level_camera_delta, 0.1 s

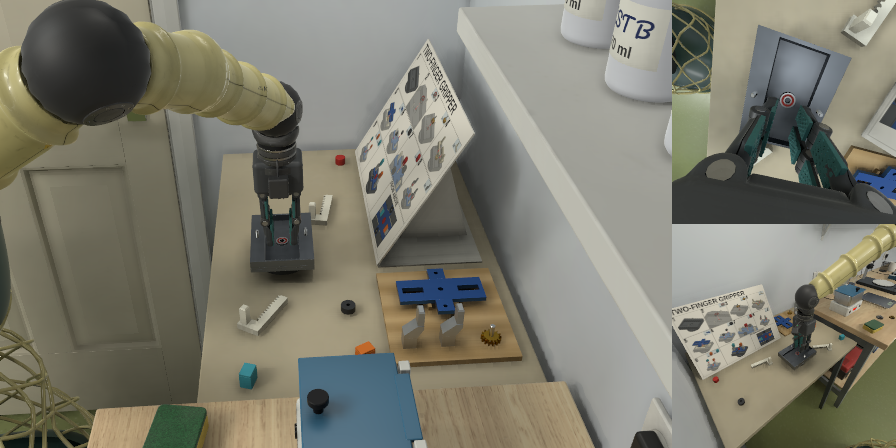R -99 741 1053, 0 100 0, 100 0 7, 27. Camera 774, 0 57 82, 100 0 0

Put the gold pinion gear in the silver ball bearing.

R506466496500500500500
